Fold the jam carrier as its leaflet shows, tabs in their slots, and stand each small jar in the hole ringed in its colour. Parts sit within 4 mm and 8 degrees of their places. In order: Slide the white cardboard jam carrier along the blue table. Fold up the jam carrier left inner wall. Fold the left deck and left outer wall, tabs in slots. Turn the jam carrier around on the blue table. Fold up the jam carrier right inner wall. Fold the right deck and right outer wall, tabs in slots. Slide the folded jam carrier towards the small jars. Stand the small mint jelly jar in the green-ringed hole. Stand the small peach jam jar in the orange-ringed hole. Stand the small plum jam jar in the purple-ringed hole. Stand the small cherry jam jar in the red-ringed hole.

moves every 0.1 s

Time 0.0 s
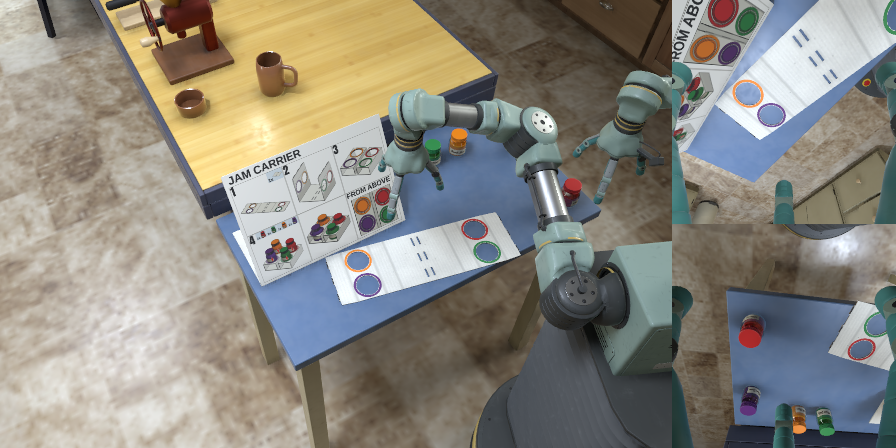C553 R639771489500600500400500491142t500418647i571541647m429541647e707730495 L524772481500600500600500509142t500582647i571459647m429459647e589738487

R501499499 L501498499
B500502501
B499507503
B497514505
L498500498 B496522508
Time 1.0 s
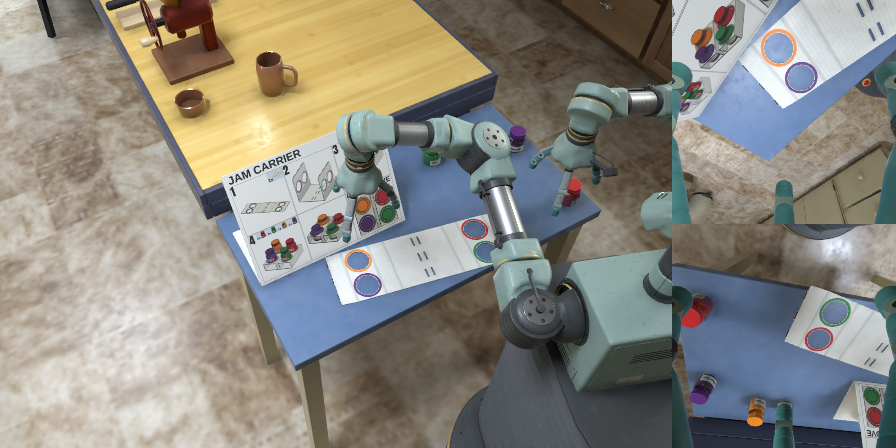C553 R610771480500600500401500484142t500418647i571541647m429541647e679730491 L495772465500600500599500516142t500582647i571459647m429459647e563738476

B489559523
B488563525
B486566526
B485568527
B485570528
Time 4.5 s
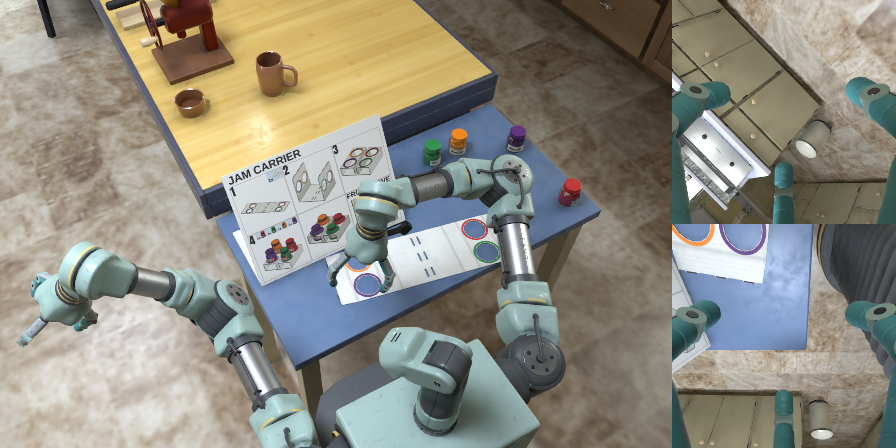C553 R499783432484599497501497400103t500438647i550529647m450529647e571739454 L351753391434575504575566500093t500559647i545474647m455474647e432762396

R534519528508444509500t500506500i493496500m507496500 L495485540450533523500t500492500i490506500m510506500
R533520527511444510500t500511499i490494500m510494500 L496488536450530520500t500492500i490506500m510506500
R532520526513445510500t500512500i490495500m510495500 L497490534449526518500t500492500i496503500m504503500
R532520527514445511500t500509500i490494500m510494500 L496491533447524516500t500492500i496502500m504502500
R533520527514446511500t500507500i490495500m510495500 L496492533445521516500t500489500
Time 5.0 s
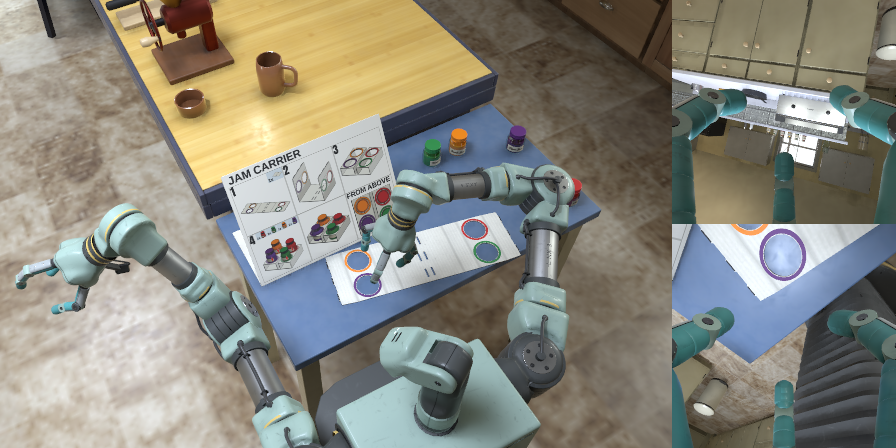C553 R511791444474596495569515429077t500450647i539523647m461523647e593746453 L348748405417554486546553429070t500547647i535480647m464480647e434772397

R533519527514445511500t500506500i496497500m504497500 L496492532443519515500t500495499i491505498m509505498
R534518527514445511500t500509500i495497500m505497500 L496493532441517515500t500497500i499501500m501501500
R534518528515445511500t500503500i495497499m505497499 L497493531439514514500t500495499i495503499m505503499
R533518528517447511500t500511498i484491496m516491496 L496494530437511514500t500497500i503498500m497498500
R532518527519448512500t500506500i494497500m506497500 L496496529436507514500
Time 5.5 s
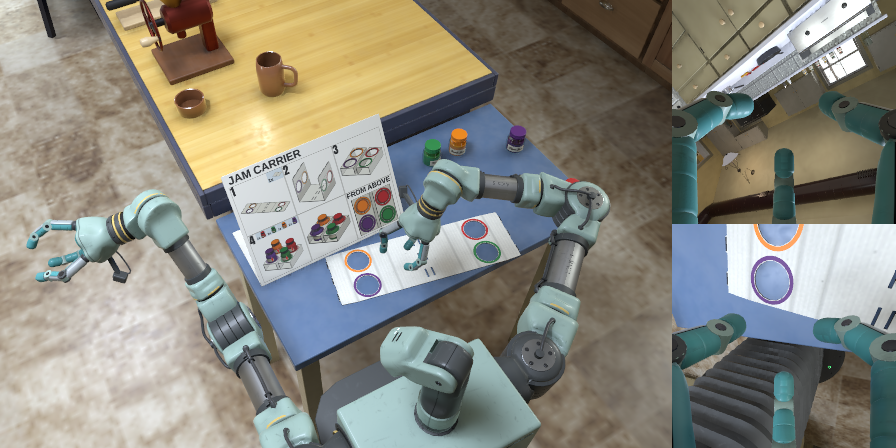C553 R524799455464593490593536497051t500461646i527515645m473515645e611753447 L346745418406521473524485404058t500539646i531482646m469482646e435780395

R531519527522449512500t500512500i491495501m509495501 L496497527435503514500
R531521527523449513500t500511501i493496502m507496502 L497498525435500514500
R531521528524449513500t500512500i490494500m510494500 L498498523439497513500
R532520528524449514500t500512500i490494500m510494500 L498499521442494513500
R532519528524449514500t500512500i495497500m505497500 L499499521442491514500
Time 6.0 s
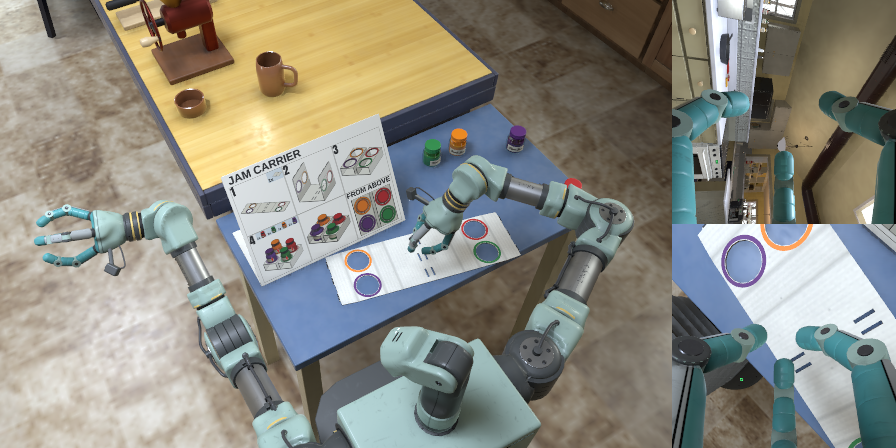C553 R535807467454588488563541566023t500478647i516509647m484509647e624759441 L344743428407480470533421448062t500539646i534480646m466480646e432786392

R531518527524451514500t500505500i496498500m504498500 L499500521440488515500
R526516523521457512500t500503499i498499499m502499499 L500499520439484517500
R521512518517466509500t500508496i488493494m512493494 L500499519441483518500
R513506511511478505500t500502500i499500500m501500500 L500499513457487514500
R507502505t500504499i495497498m505497498 L500500506475492509500
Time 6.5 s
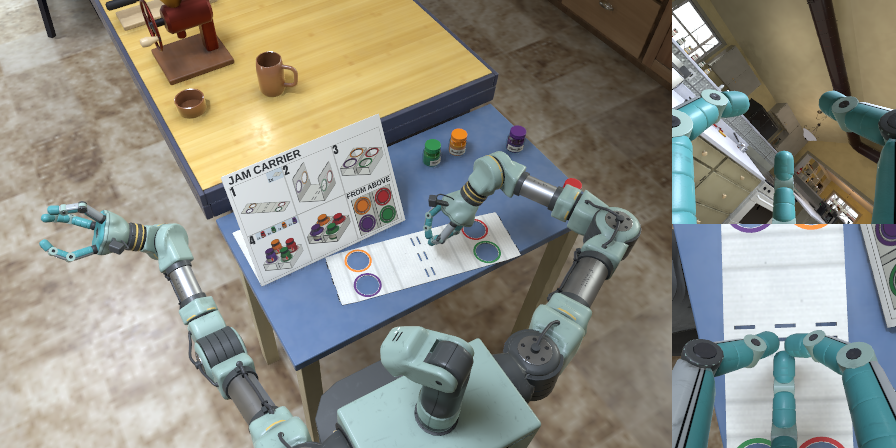C553 R544813475448584484517528594007t500486645i509505645m491505645e628763438 L344742436419444482552417521062t500539646i534480646m466480646e427790387

Rt500498502i505503503m495503503 L500498500491497504500
L501499498
hold
R499499499500500500500
hold
R499498499m499500500
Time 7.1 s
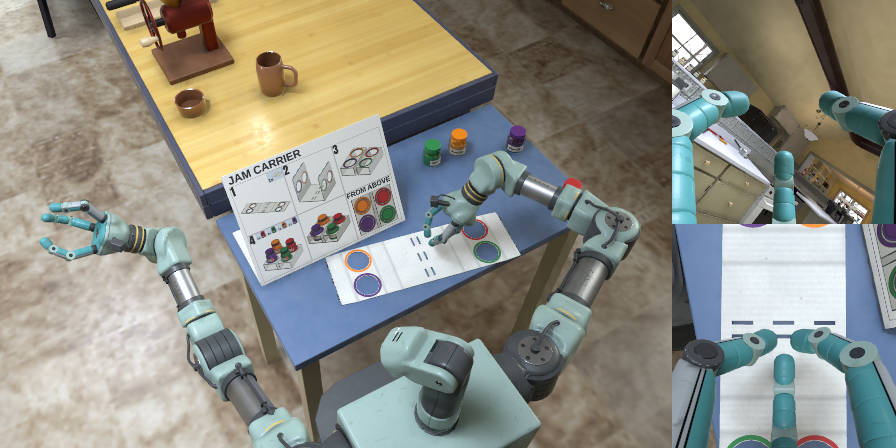C553 R544813476449584484515527595014t500485646i513508647m487508647e628763438 L345742437420442484553420526062t500539646i534480646m466480646e426791386

hold
L500498496
L500497495
hold
hold
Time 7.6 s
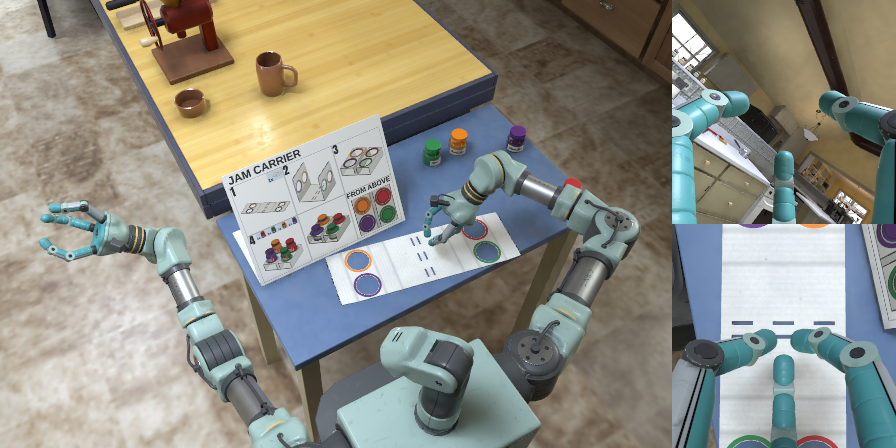C553 R544813476449584484515527595014t500485647i513508647m487508647e627763438 L345742436420442484553419526062t500539646i534480646m466480646e426792386

hold
hold
R500511498 L500501505486494506500
R500523497 L500502512471488512500
R500533497 L500502517457480520500
R500535498 L501501518451476525500
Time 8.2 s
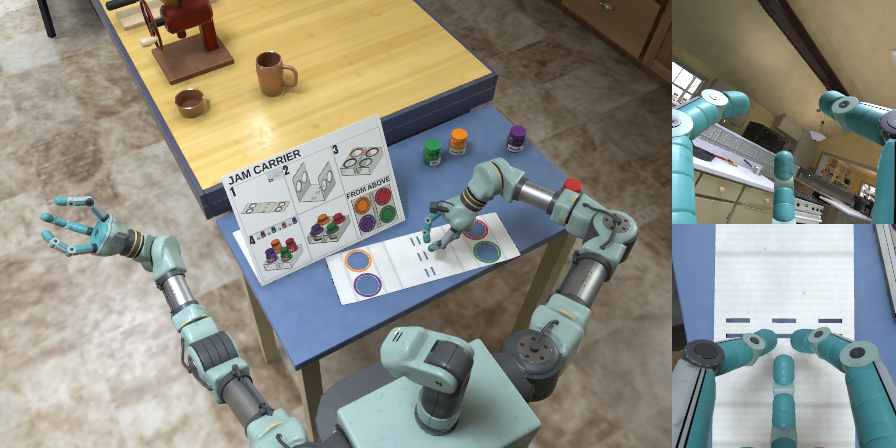C553 R544820476449584484515527595014t500485647i513508647m487508647e627765438 L345742441430429493557439555062t500539646i534480646m466480646e423791385

R500529498 L503500517449473529500
R500521498 L505499515450471531500
R500511498 L506499513455472532500
R500505497 L507500511460473532500
R497502492 L507501510463474535500
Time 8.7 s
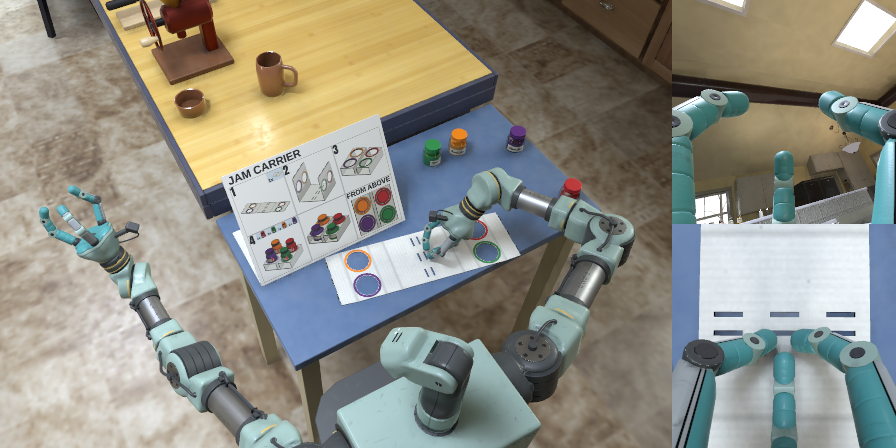C553 R545827476448584484515527595011t500485647i513508647m491506645e627768438 L347742448460412525537509592062t500539646i534480646m466480646e415788379

R492502486m495503502 L508502509463473538500
R484501480m494503503 L508503507465472542500
R475501476m492503504 L509505505466472545500
R468501476m491503504 L509507503468473550500
R463501477m490503505e483502513 L511509501469474553500
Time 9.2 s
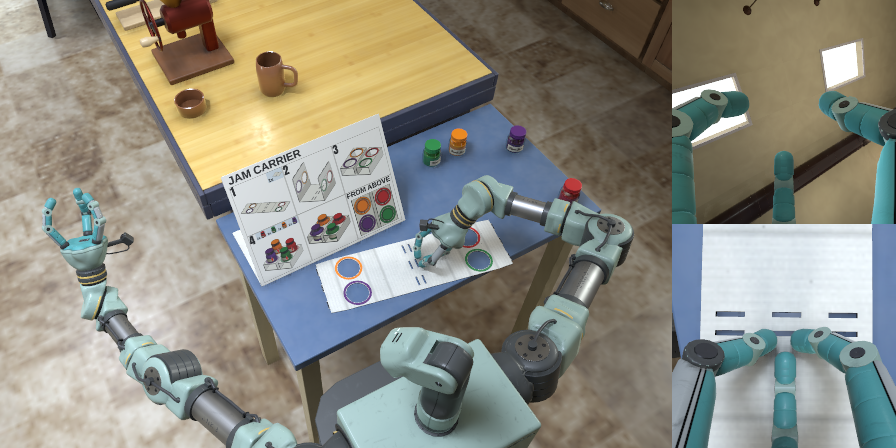C553 R538827469449584484515527595011t500485647i513508647m491506644e627768438 L351745453495419559480559579062t500539646i534480646m466480646e406782372

R461501478m489504505 L511512500472477554500
R460501478m489504505 L512514498475480554500
R459501477m488505505 L514516497478484555500
R460502477 L516518495480487558500
R460502477m488505505 L519519494482491560500
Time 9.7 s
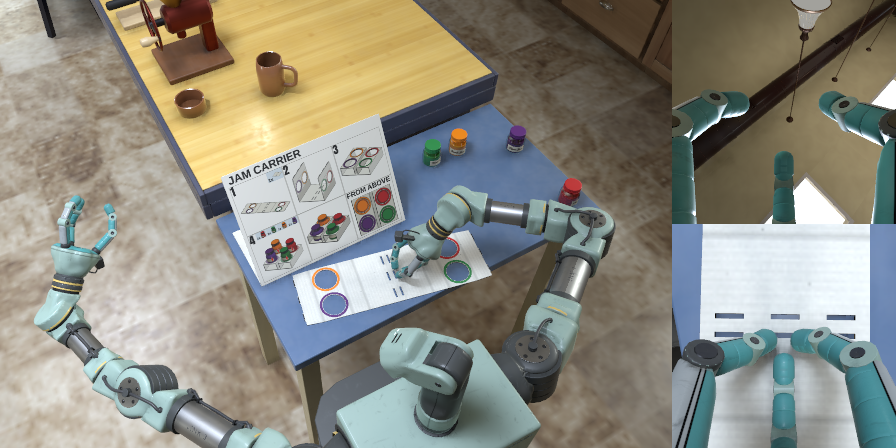C553 R523826460449584485515527595012t500485647i513508647m489506645e619769443 L356752454525453585422542547062t500539646i534480646m466480646e398775362

R460503477m488505505 L522520493484495561500
R460503477m488506505 L526521493486500562500
R460503477m488506505 L528522491487504564500
R460503477m487506505 L529522489490509562500
R460503477m487506505 L529521486492513559500
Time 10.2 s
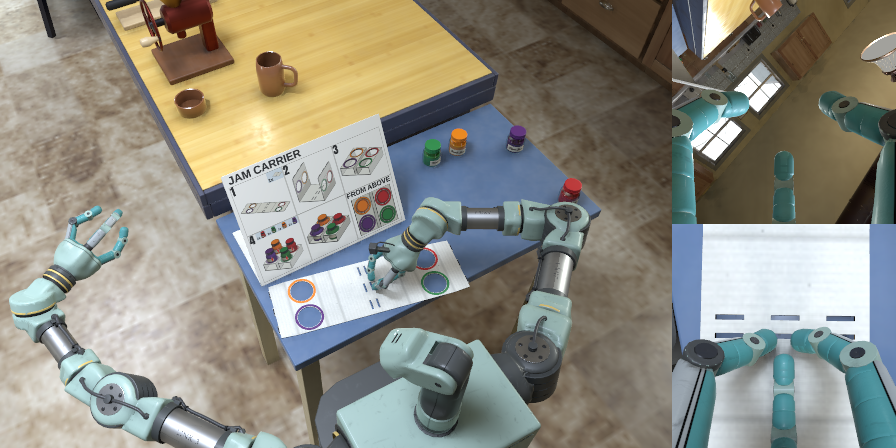C553 R508826452449584485515526595013t500485647i513508647m488507646e608771449 L366762452546503589414477546062t500539646i534480646m466480646e392765353

R460503477 L529521483494518556500
R459504477m487506505e462505514 L530520480496522556500
R460504477 L531521476498527555500e496473491
R460504477 L534522473499532554500e497475488
R461504477m487506506 L536524467501538552500
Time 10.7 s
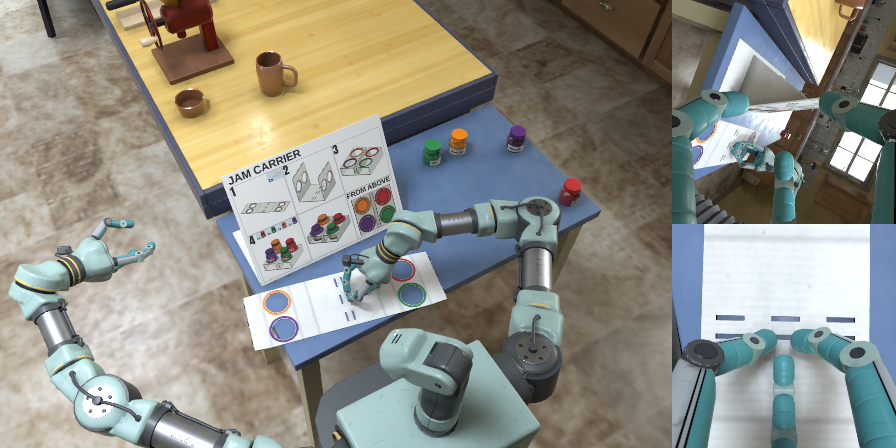C553 R492826444449584485515526595014t500485647i513508647m487507646e594771453 L379772444554547570470433568062t500539646i534480646m466480646e390756347

R460505477 L539526463502543548500
R461505477 L541528458504547543500
R461505477m487506505 L544529454505550537500
R465506480 L548532449507555531500
R471506482 L550534447507556525500
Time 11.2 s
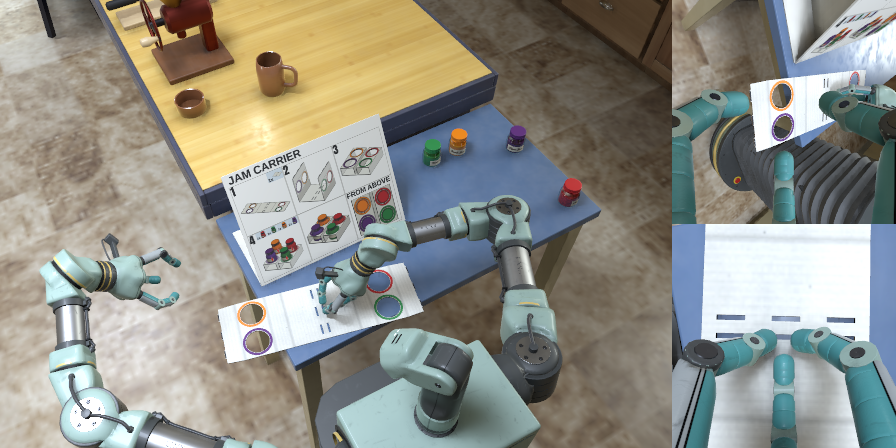C553 R478826436449584485515526595014t500485647i513508647m487507646e579773456 L396785426554575537552435556062t500539646i534480646m466480646e387751339

R481506487m486507505 L541534456505545517500
L528534469503530509500
L518542480502519505500
L513551484501515503500
L510558487501511502500
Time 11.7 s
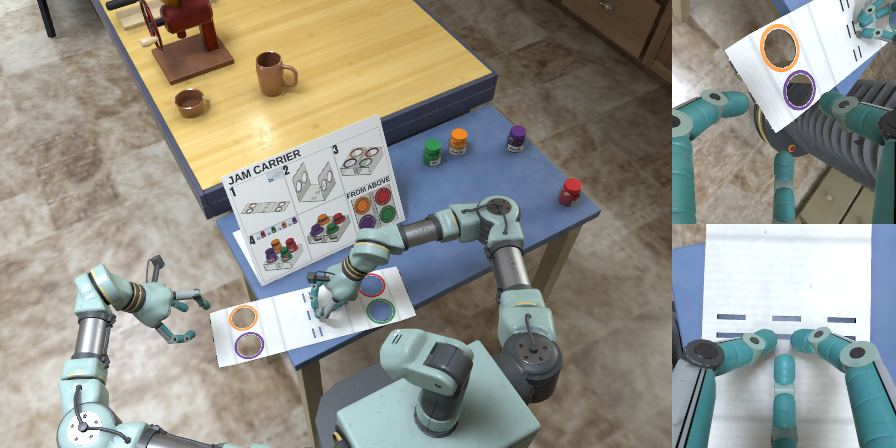C553 R475826434449584485515526595013t500485647i513508647m488508646e574773456 L406801415555582519577442527062t500539646i534480646m466480646e386755334

L506559491
Rm485507506 L504552495
L502542498500501500500
Rm484507506 L502526499
hold
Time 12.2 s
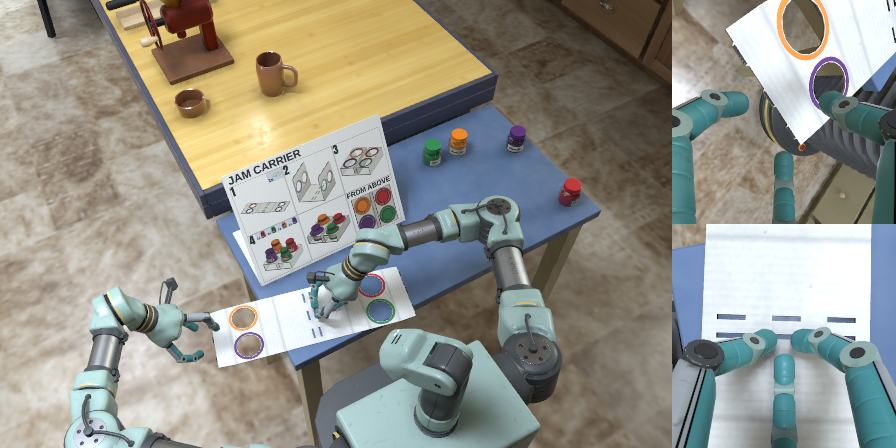C553 R474826434449584485515526595013t500485647i513508647m488507646e574773456 L407819413555582517578442524062t500539646i534480646m466480646e386764334

hold
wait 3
Rm483507506
L501499501
L501499502
hold
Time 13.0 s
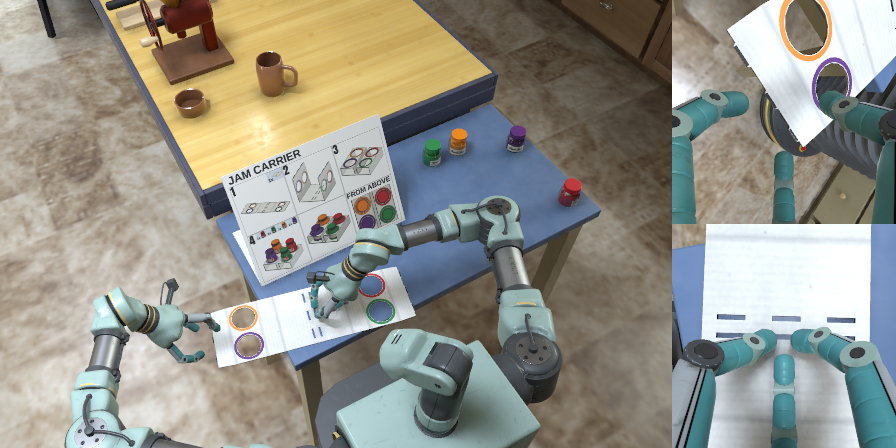C553 R474826434448584485515526595014t500485647i513508647m487507646e574773456 L407820414555582517578442524062t500539646i534480646m466480646e386765334

Rm483507505
hold
Rm482508505
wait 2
L503506501
Rm482508506 L506515503500501500500
L511525506500502501500
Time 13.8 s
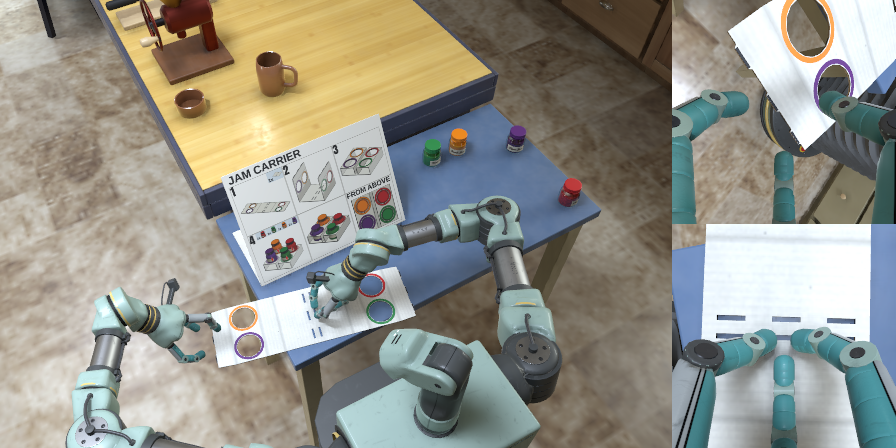C553 R474826434448584485515526595014t500485647i513508647m487508646e574773456 L408822414555582516578442524062t500539646i534480646m466480646e386765335

L514530509e505512516
L518526509499502503500
L521517508499501506500
Rm482508507 L519506505498501512500
L514499503496500518500
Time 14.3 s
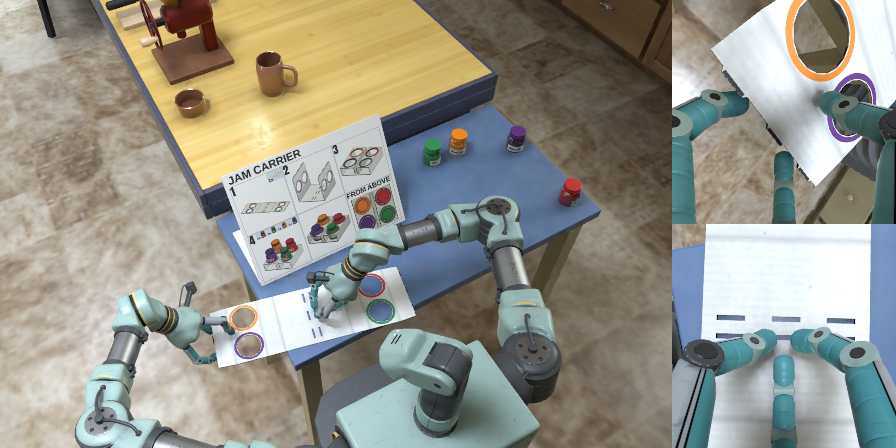C553 R474826434448584485515526595014t500485647i513508647m487508646e574773456 L414831418551585514582447523062t500539646i534480646m466480646e387768340

L509494502494500525500
L506492502492500531500
L506489502491500535500
L507487502491500536500
L509485502492500534500i500501501m500501501
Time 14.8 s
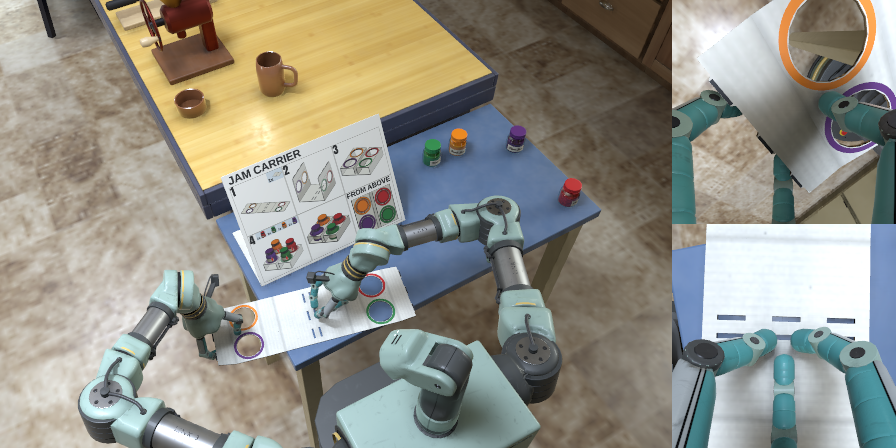C553 R474826434448584485515526595014t500485647i513508647m487508647e574773456 L416829418515599503595485527063t500539646i534479646m466479646e390757349

L511485503493500530500
Rm481508506 L513485503495500522500
L516485504t500502501i500502500
L520487504500500502500i500503500m501503500
L523491505502500492500
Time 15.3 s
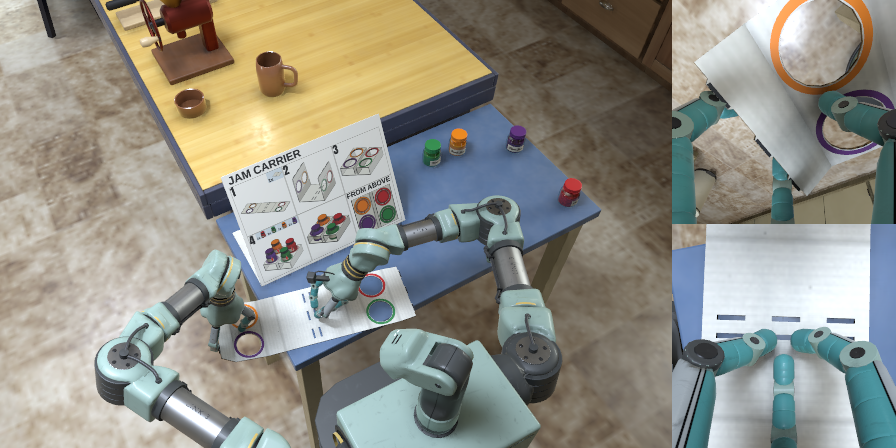C553 R474826434448584485515526595014t500485647i513508647m487507647e574773456 L420823419487599497595513527064t500539647i534478647m466478647e396747360

L525494505503500485500i500504499m501504499
Rm481508505 L525498505504500481500i500504499m501504499
L523502504504500482500t500499500i500504499m501504499
L521507503504501483500
L518511502503501486500i500507500m501507500
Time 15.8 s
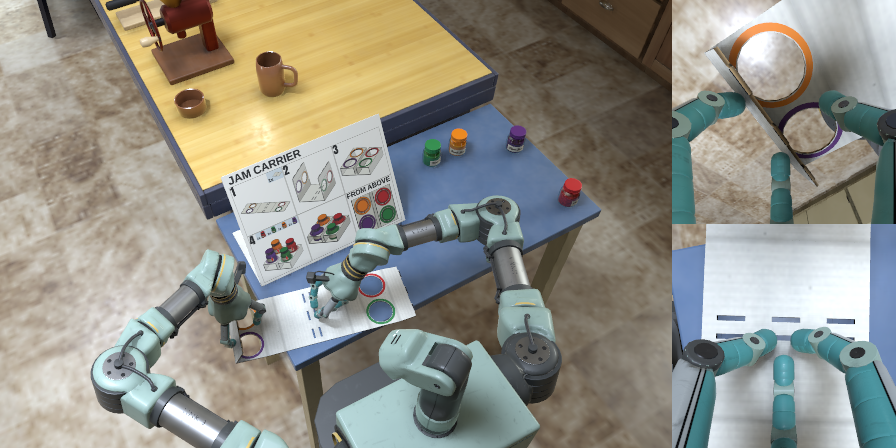C553 R474826434448584485515526595014t500485647i513508647m486508646e574773456 L429823422508600502596492527064t500539647i535479646m466479647e394752357

L514514502503500489500m501506500
L508511501502500492500i499504500
hold
Li499499500m500501500
Rm481508506 Li499497500
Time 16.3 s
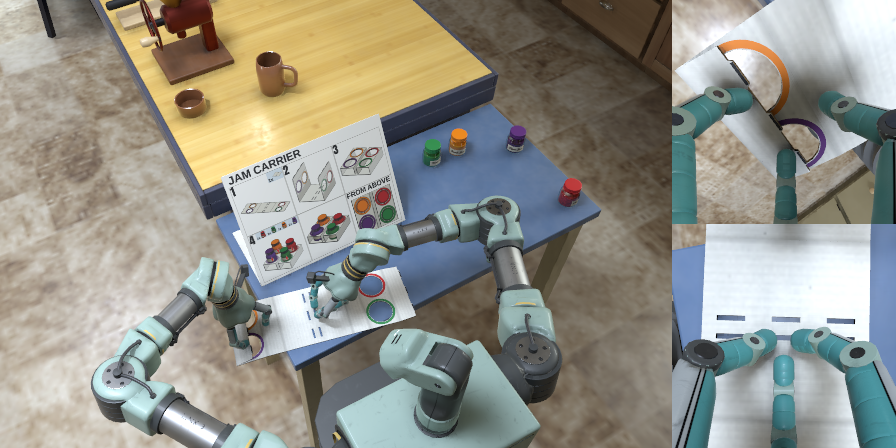C553 R474826434448584485515526595014t500485647i513508647m487508646e574773456 L432826423518598505595481526060t500539647i534484647m467484647e393758356

L501500500m499499500
Li500497500
Lm499498500
Li501498500
Lm499498500
Rm481509507 Lm499498500
Lm499498500
L500499499m499498500
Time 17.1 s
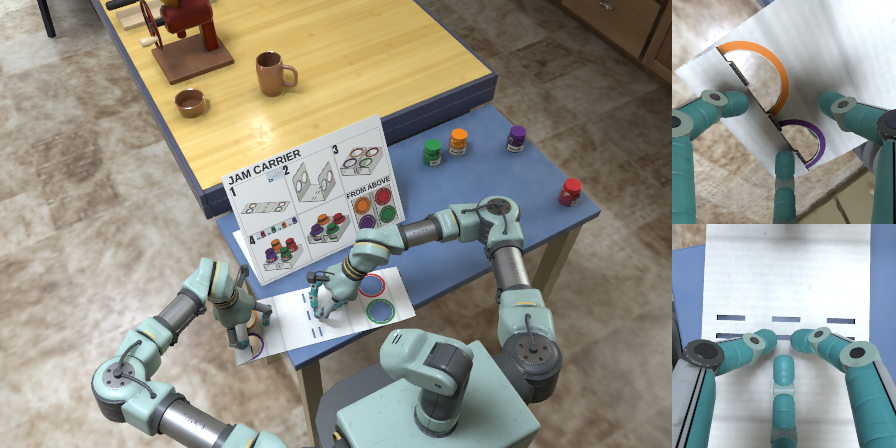C553 R474826434448584485515526595014t500485647i513508647m487508647e574773456 L433827423519598505595481526062t500539647i534480646m466481646e393758356

L496494498m499498500
L490487496500500501500
L481478494501500498500
L474472492502500493500m501500500
L468469491503500484500
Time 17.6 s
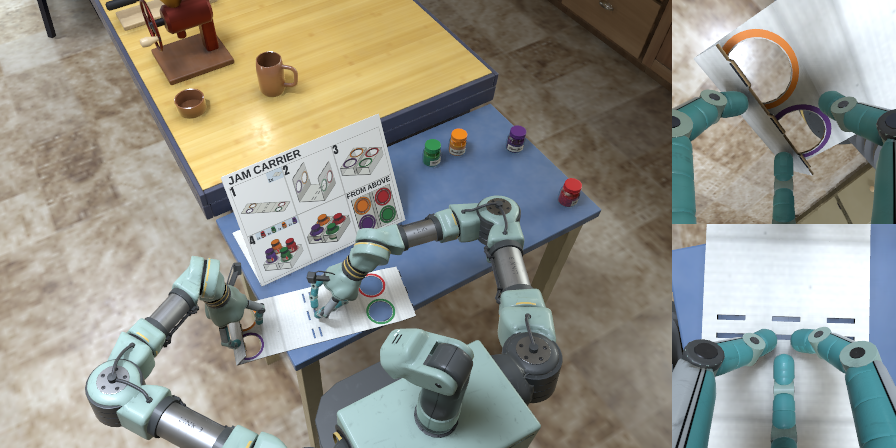C553 R474826434448584485515526595014t500485647i513508647m487507647e574773456 L428822421520598506594479526063t500539647i534480646m465480646e391756352

L464469491505500476500t500498499i499501500m501501500
L466479492507500471500t500489499i492505500m508505500
Rm480509506 L472492494508500470500t500488500i490506500m510506500
L479504495508500472500t500489500i490506500m510506500
Rm480509505 L483510496507500473500t500489500i490506500m510506500
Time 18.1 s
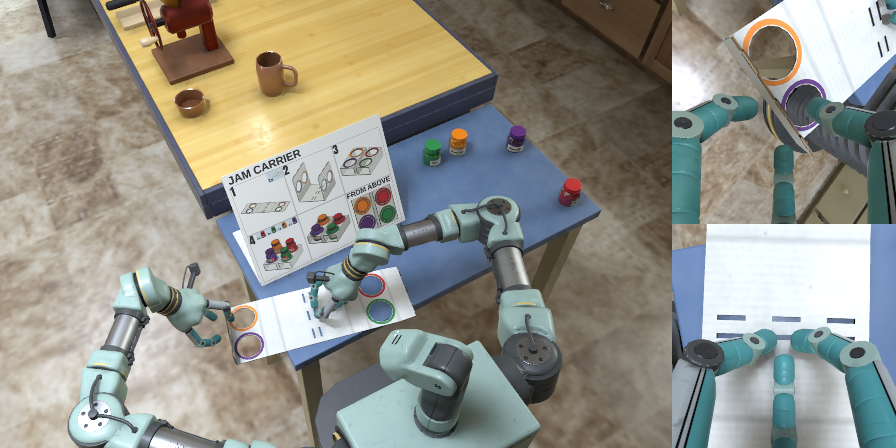C553 R474826434448584485515526595014t500485647i513508647m487508647e574773456 L417814418552584514581446522042t500527647i526485647m474485646e387761339

L483519496507500473500t500495500i490506500m510506500
L482528496507500472500t500495500i496503500m504502500
L484535496506499474500t500497500i496503500m504503500
L488537497506499478500t500497499i497502499m503502499
R501506498 L493529498504499486500t500499500i499500500m500501500
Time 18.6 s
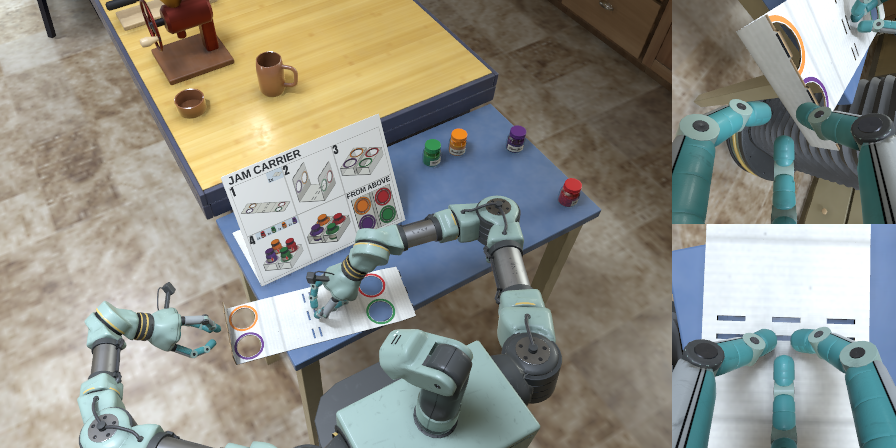C553 R474826434448584485515526595014t500485647i513508647m486508646e574773456 L411824417578559521556419516023t500519646i517490647m483490646e388775339

L497518498t500498499i497502499m502501499
L500507499501500497500t500501500i500500501m500500501
Rm481509506 Lt500498500i497502499m503501499
Lt500495498i492504496m508504496
Lt500501501i501500500m501500500
